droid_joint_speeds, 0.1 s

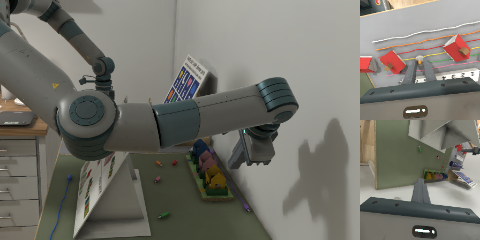R joints 53 38 -32 63 -90 98 -172, 690 -316 1022, -5 65 -76, -5 76 65, 0. L joints 59 81 -101 108 -111 52 -146, 385 534 830, 0 0 -100, 3 100 0, 23. Torso joints 848. Base. Camera 393 -1230 1412, 17 94 -29, 99 -16 5

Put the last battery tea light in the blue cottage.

[0.00, 0.00, 0.00, 0.00, 0.00, 0.00, 0.00, 1.00, -0.01, 0.02, 0.00, 0.02, -0.06, -0.04, 0.04, 0.85, 0.000, 0.000, 0.000, 0.00]
